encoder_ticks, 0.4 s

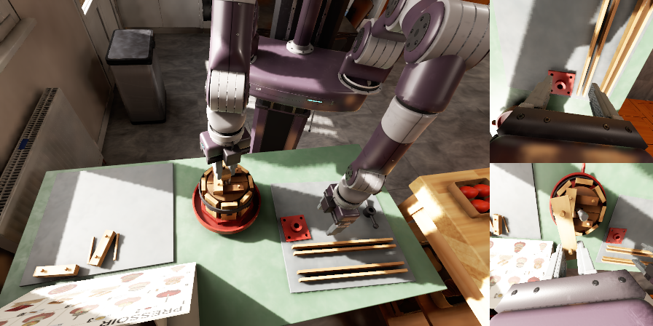R joints -11 7 50 85 -1 39 -26, 425 -122 292, 1 -1 -100, -60 80 -1, 24. L joints -1 40 34 98 0 8 -70, 399 185 131, 0 0 -100, 94 33 0, 70. Torso joints 882. Base. Camera 744 -41 760, -60 -6 -80, -22 97 9
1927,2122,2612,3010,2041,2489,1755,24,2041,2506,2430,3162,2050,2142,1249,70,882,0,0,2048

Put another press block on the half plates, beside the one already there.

1858,2108,2646,3050,2051,2435,1992,0,2041,2507,2429,3161,2050,2143,1249,70,882,0,0,2048
